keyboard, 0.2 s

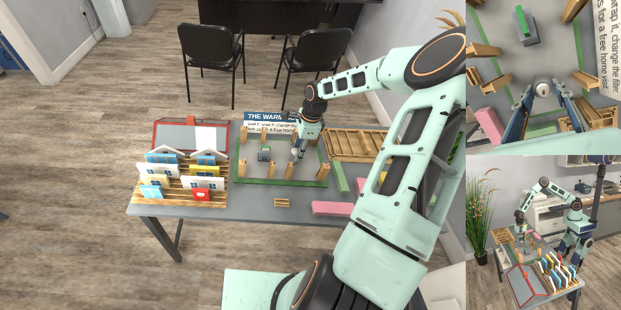R 253 669 554, 0 100 0, 6 0 100, 45. Base. Camera 729, 0 78 63, 100 0 0

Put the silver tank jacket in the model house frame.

> z19
